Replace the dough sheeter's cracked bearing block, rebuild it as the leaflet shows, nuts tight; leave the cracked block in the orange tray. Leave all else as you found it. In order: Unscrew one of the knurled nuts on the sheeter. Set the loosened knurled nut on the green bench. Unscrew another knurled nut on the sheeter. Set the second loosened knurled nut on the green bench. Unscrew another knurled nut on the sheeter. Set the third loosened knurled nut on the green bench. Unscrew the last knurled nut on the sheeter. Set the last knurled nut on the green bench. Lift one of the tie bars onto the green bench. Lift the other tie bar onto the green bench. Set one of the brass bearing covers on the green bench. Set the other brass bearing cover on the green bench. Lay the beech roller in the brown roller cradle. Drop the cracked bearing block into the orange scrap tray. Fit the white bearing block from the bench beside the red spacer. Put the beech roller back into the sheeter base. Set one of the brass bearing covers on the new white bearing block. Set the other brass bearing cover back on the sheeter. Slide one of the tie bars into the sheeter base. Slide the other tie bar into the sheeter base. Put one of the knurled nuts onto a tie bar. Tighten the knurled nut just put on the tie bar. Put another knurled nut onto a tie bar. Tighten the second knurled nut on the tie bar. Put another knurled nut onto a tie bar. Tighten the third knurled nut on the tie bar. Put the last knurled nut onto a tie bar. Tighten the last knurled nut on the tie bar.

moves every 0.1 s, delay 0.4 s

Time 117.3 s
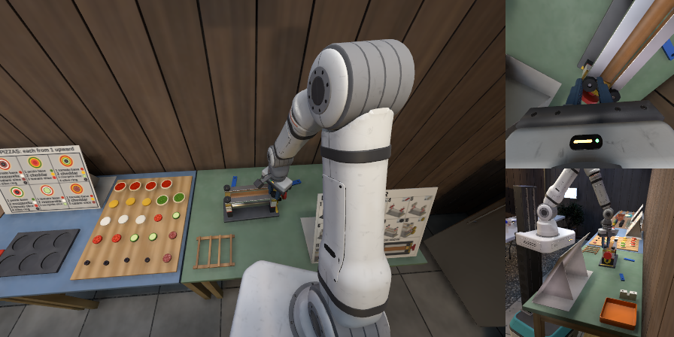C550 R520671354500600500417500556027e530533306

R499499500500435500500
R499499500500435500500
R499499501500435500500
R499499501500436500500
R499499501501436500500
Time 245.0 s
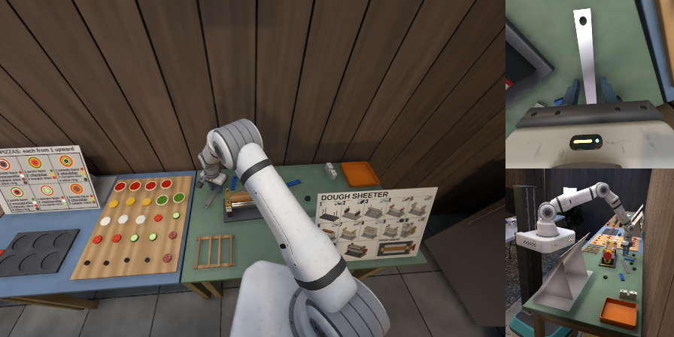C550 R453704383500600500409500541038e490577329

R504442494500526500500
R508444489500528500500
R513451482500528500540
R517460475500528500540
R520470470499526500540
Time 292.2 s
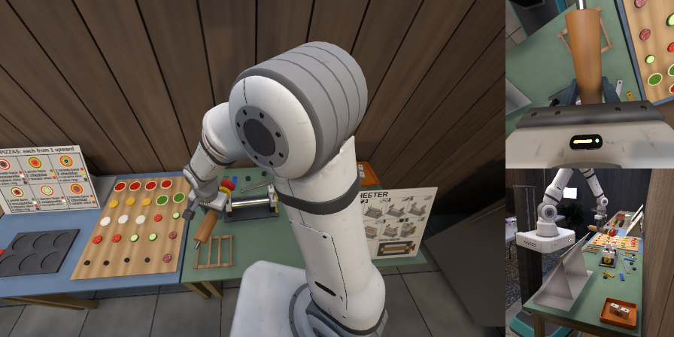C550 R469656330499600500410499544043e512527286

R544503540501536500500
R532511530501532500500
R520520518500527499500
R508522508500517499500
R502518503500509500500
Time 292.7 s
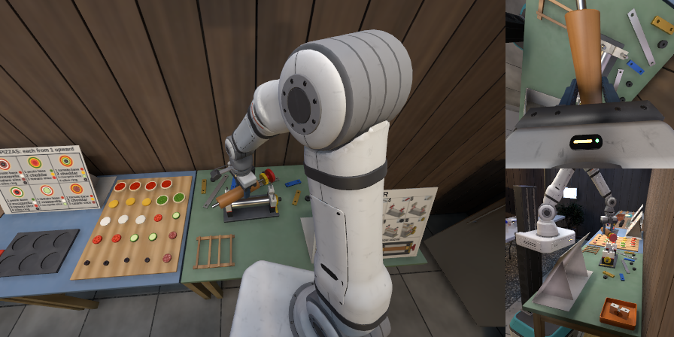C550 R494655352500600500456500590043e522528296

R500513500501503500500
R500511499
R500511499
R500511500
R500511501
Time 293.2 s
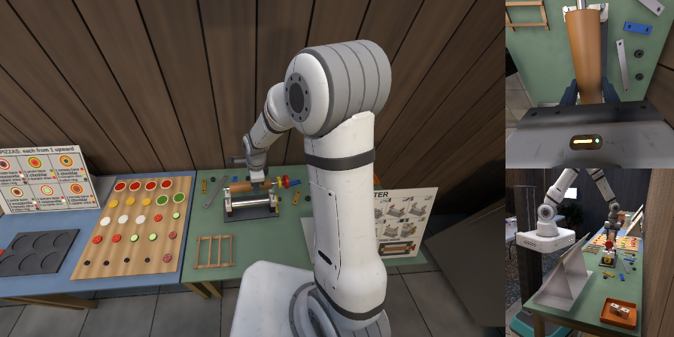C550 R501664359500600500488500599043e522533305

R500511500
R500510500
R500507500
R500504500
hold
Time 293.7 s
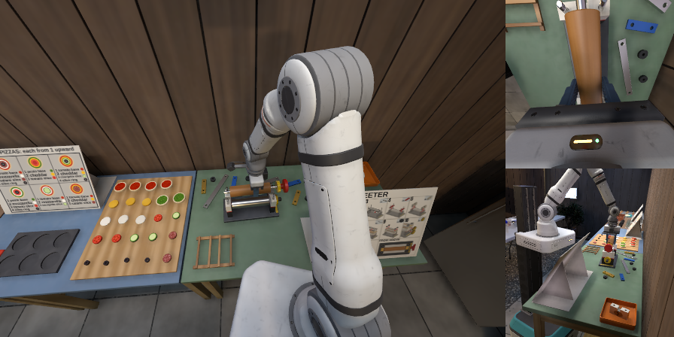C550 R501670359500600500488500599043e520536309

hold
hold
hold
R500499499
R500500499
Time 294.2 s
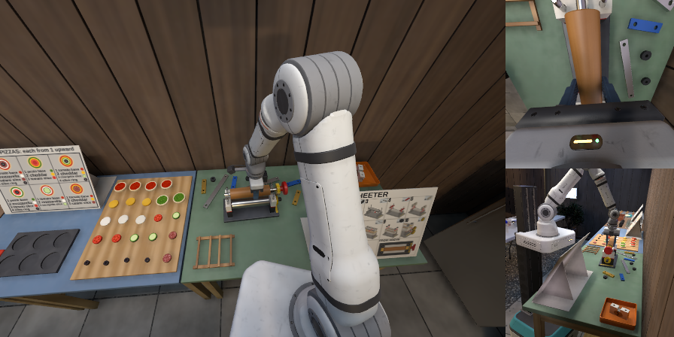C550 R501673359500600500488500599043e519537310

R500502499
R500503500
R500504500
R500504500500501500500
R500505500
R501505500
R501505500
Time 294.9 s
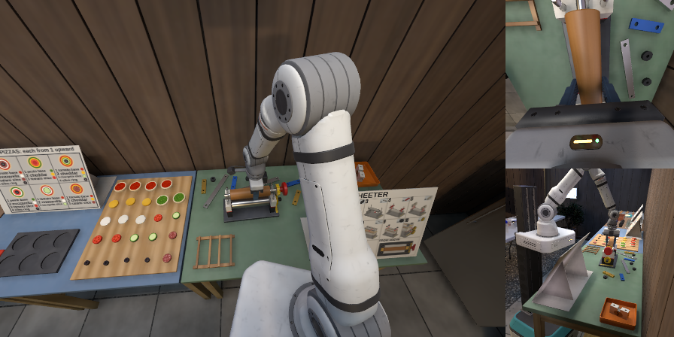C550 R501675358500600500488500599043e519538311

R500504500
R500504500
R500504500
R500505499
R500505499
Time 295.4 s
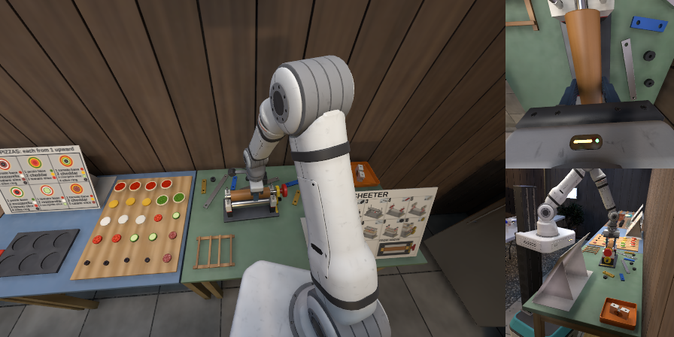C550 R501678359500600500489500599043e518540313

R500505499
R500504500
R500504500
R500504500
R500503500
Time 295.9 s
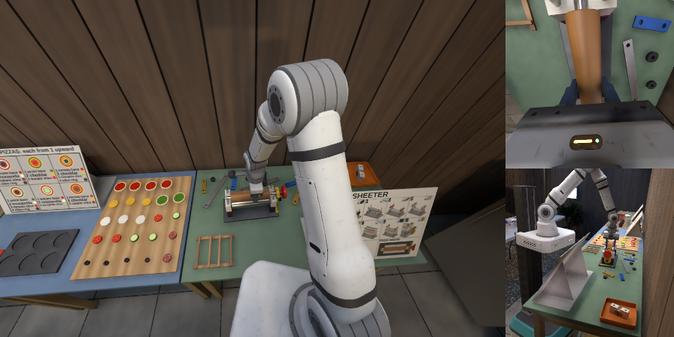C550 R501681358500600500489500599043e518542315

hold
R500502500
hold
hold
hold
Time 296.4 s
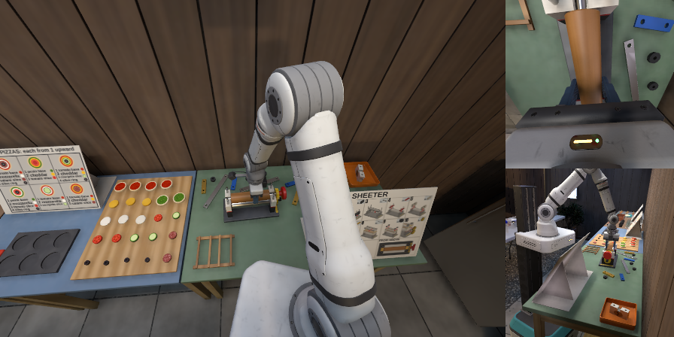C550 R501682359500600500489500599043e517542316

R500499500
hold
hold
hold
R500500500500500500517
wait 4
R500495499
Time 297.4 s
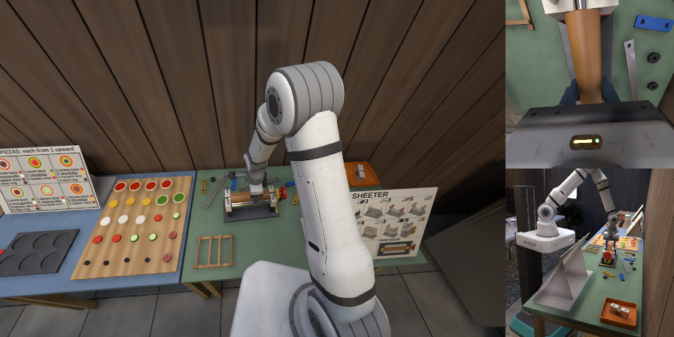C550 R501682359500600500489500599046e517542316

R500487499
R499472500
R497458501500500500538
R488455505
R476461511
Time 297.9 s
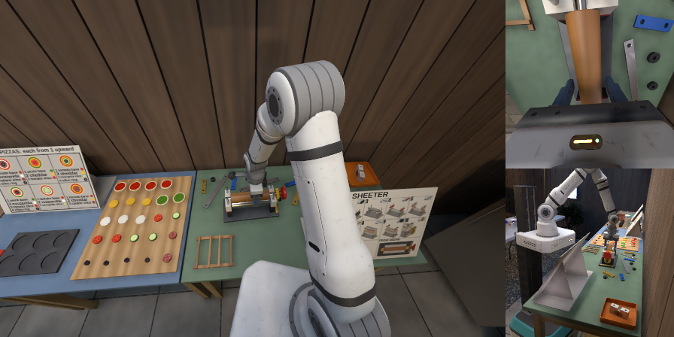C550 R501680358500600500489500599060e518541314

R460477518
R448492524
R440503527
R438507529
R438508529
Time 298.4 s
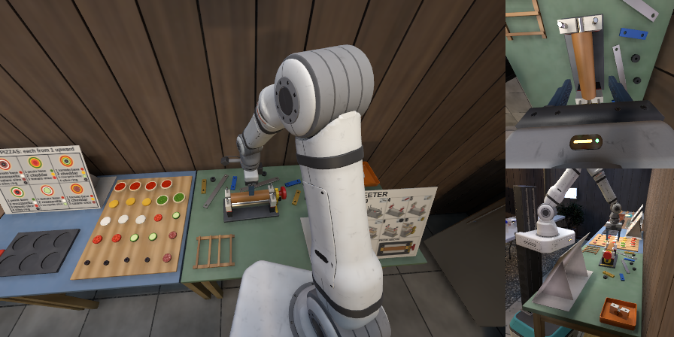C550 R494662362500600500489500599075e519534306

R439509529
R441516528
R443525526
R450537523
R458547519
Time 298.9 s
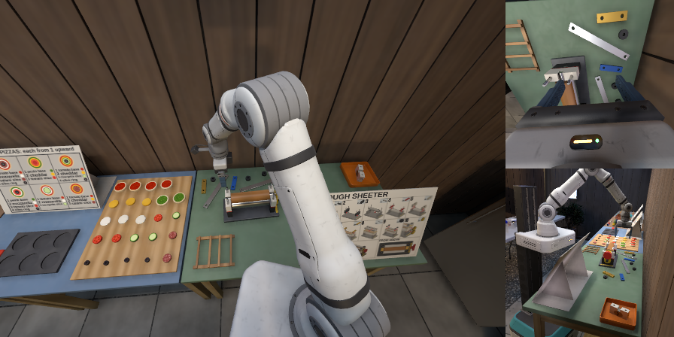C550 R461664377501600500489500599098e501549315

R471554513
R482555508
R492545504
R498531502
R500516501
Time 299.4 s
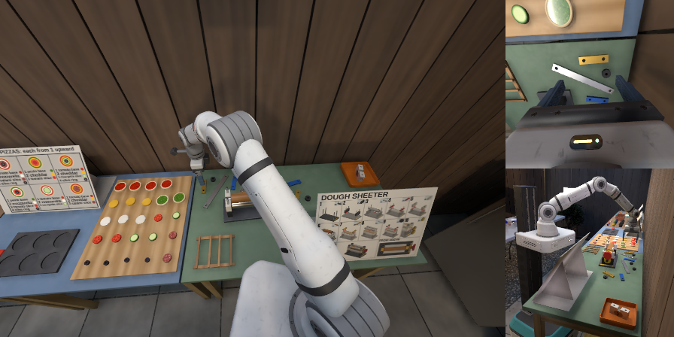C550 R438683387501600499489501599098e486575325

hold
hold
hold
hold
R501508501
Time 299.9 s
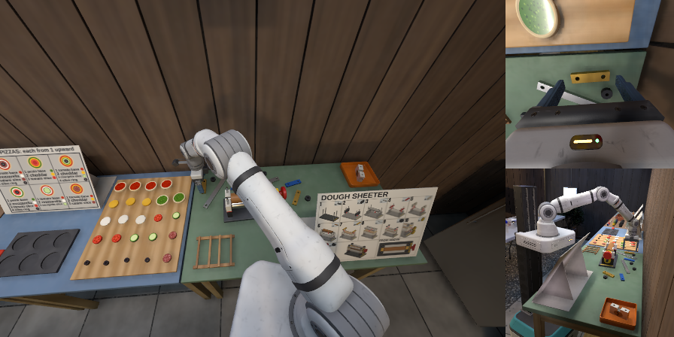C550 R436697388500600500489500599098e483585328

R501516501
R501520500
R500516500500501500460
R500509499500501500460
R500503500500500500460
R500500500500500500460
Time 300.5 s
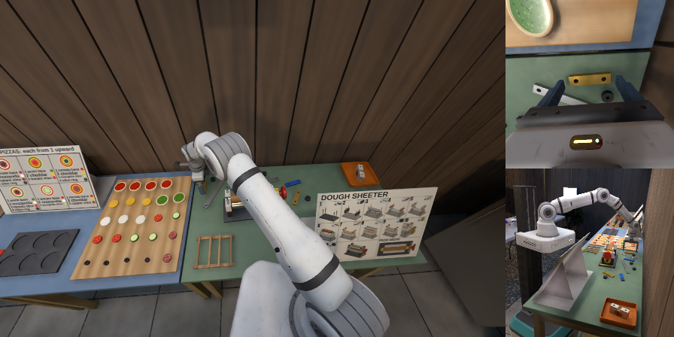C550 R437702389500600500489500599098e482589329

R500500500500500500460
R500500500500500500490
R500498500500500500490
R500491499500500500490
R501480498
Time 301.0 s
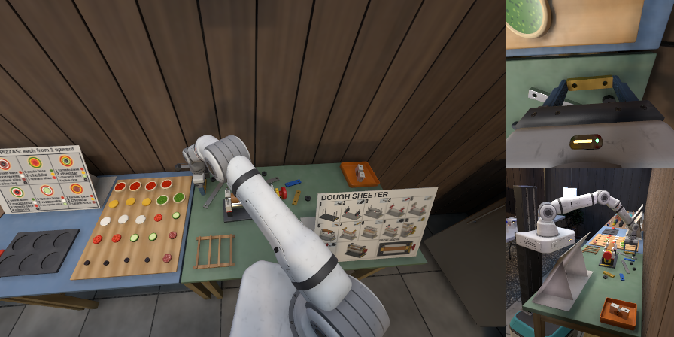C550 R436705389500600500490500599084e482590330

R506465494
R513453489
R523450480
R531454471
R537460466500499500500
R539463464
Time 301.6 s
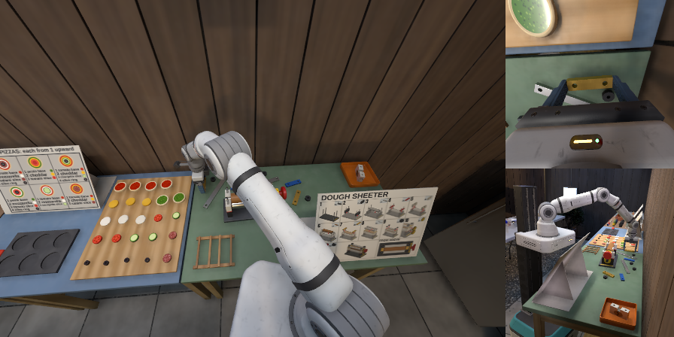C550 R438695387500600500490500599084e485579327

R540464463
R539465462
R537467464
R534472468
R527486476
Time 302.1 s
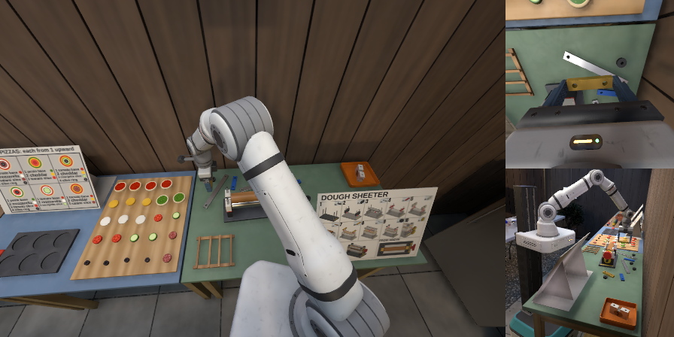C550 R454674372499600501489499599084e497551315

R519501483
R510510491
R505510496
R501506499
hold
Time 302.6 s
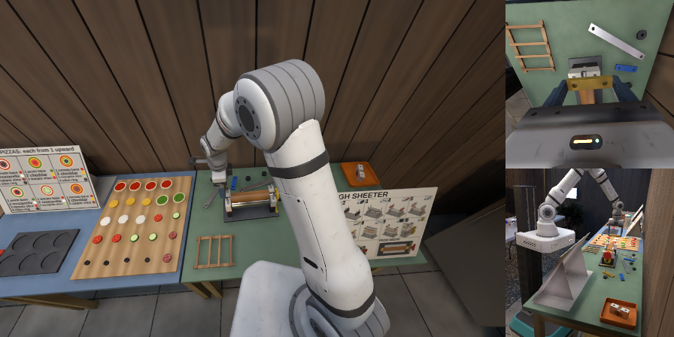C550 R470663357500600500489499599084e507537304

R500500500
hold
hold
hold
R500500499
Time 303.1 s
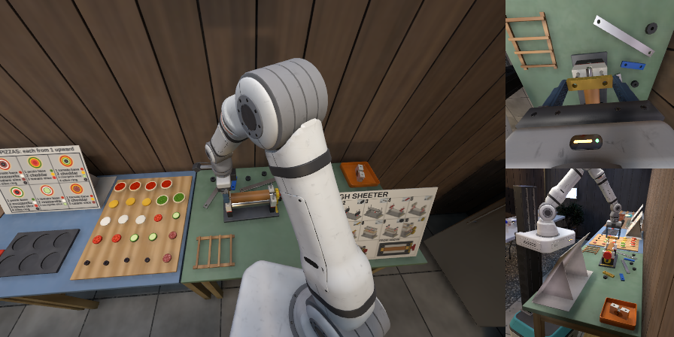C550 R472666355500600500489500599084e507538304

R500502499
R500504500
R500505500
R500505500
R501505499
R500505500
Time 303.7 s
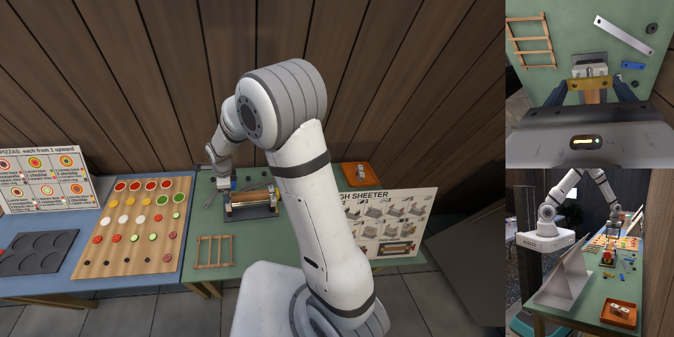C550 R472667355500600500489500599084e506538305

R500505500
R500505500
R501505500
R501505500
R500505500
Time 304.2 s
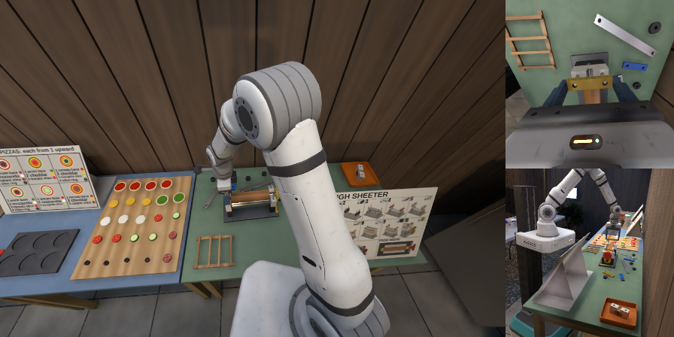C550 R472670355500600500489500599084e506539306

R500507500
R500499500
R500494500
hold
hold
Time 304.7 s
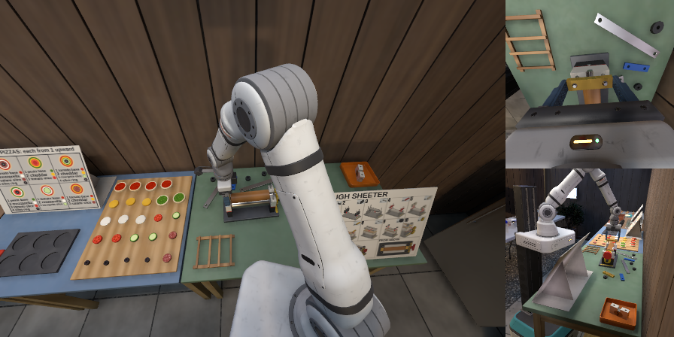C550 R472673355500600500489500599084e505541308

hold
hold
hold
hold
hold
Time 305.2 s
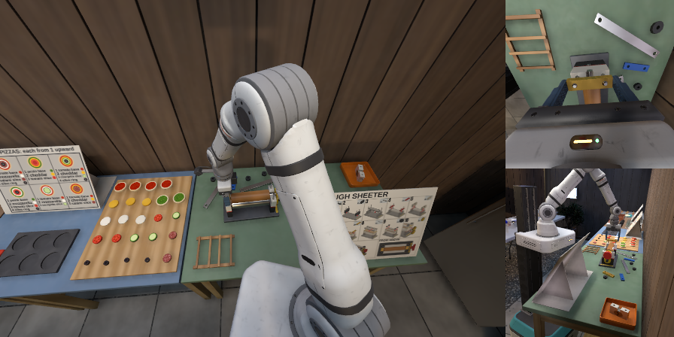C550 R472671355500600500489500599084e505540307

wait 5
R501499500
R501499501
hold
R500500501
R499500500
R499500499
R499501498
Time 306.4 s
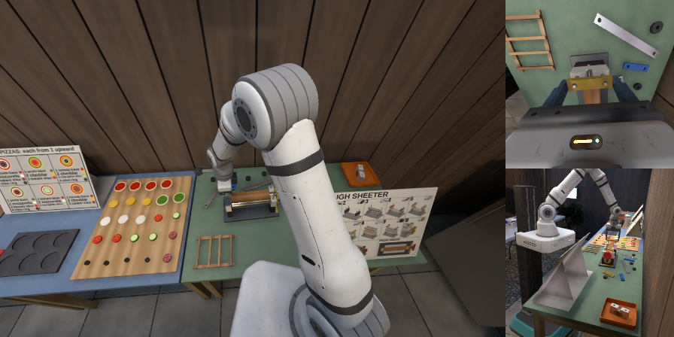C550 R472671355500600500489500599084e505540307

hold
R501500498
hold
R502499499
hold
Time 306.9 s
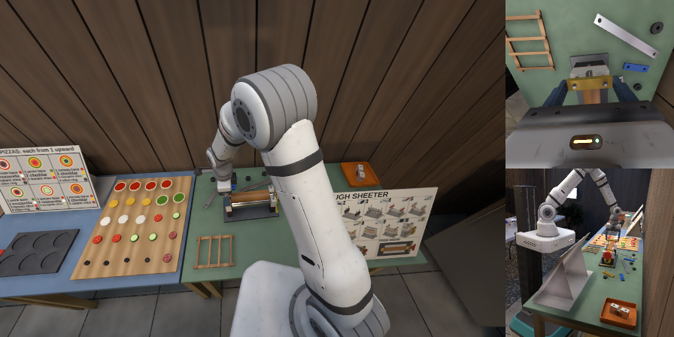C550 R472672355500600500489500599084e505540307

R501499500
R500501500
R500503500
R500505500
R500506500
R500506500
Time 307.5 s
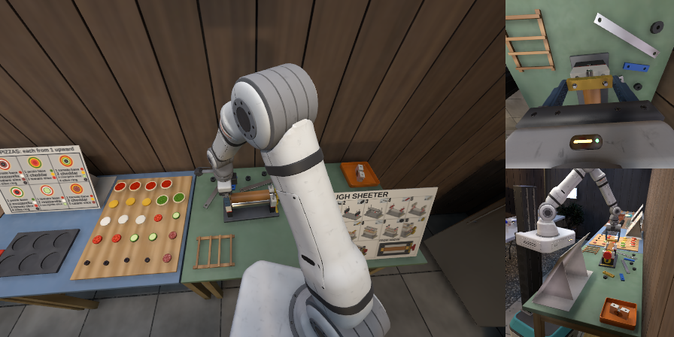C550 R472672355500600500489500599084e505540307

R500506500
R500505500
R500505500
R500504500
hold
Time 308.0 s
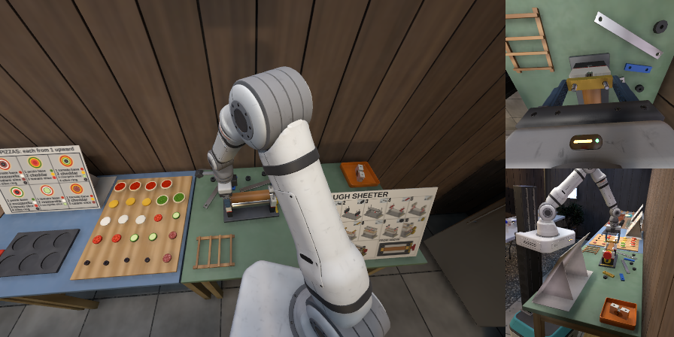C550 R472675355500600500489500599084e504542308

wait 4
R500501499500500500514
hold
hold
R500500500
hold
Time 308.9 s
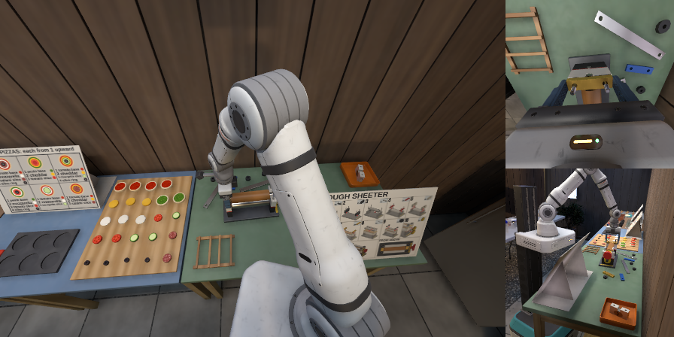C550 R472677355500600500489500599084e503543310

hold
R500495500
R500487500
R505477501500502500500
R513471503500504500500
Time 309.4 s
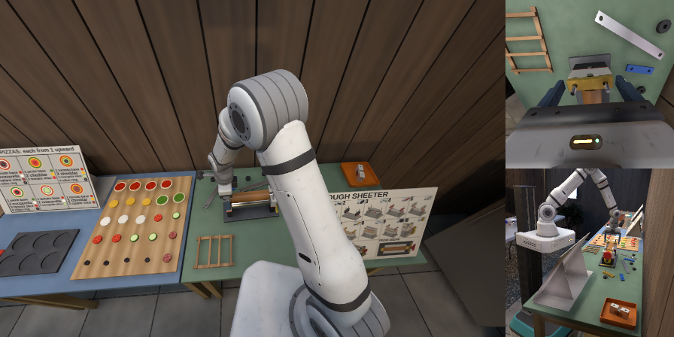C550 R472677355500600500489500599098e503543310

R529472506500506500500
R546481510500507500500
R560489512500508500500
R566493514500508500500
R568493513500508499500
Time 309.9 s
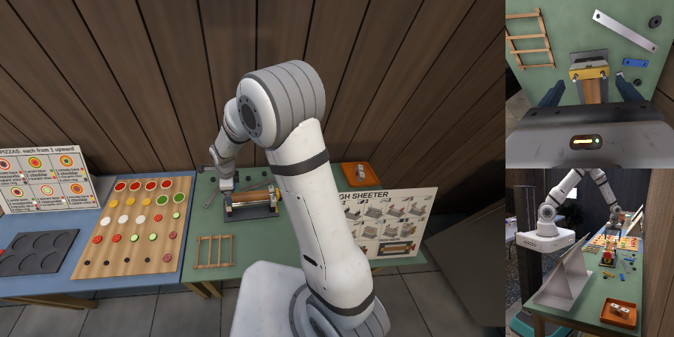C550 R478666356500600500493500600098e510537305

R567493513500508499500
R567495513500508499500
R567500514500509499500
R567509514500510499500
R564520514500511499500
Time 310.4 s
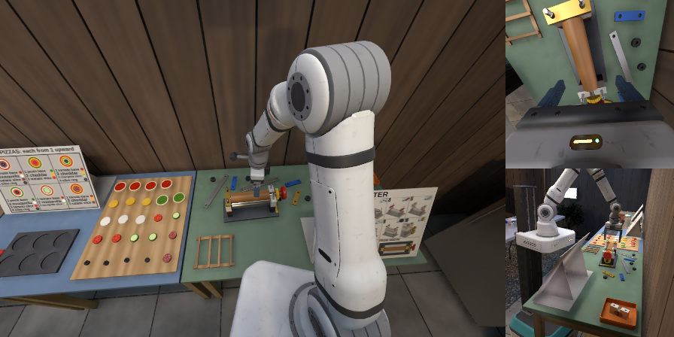C550 R509662362500600500507500600098e526532305

R557533513500511499500
R546546511500511499500
R534555508500511499500
R522560505500510500500
R512554503501508500500
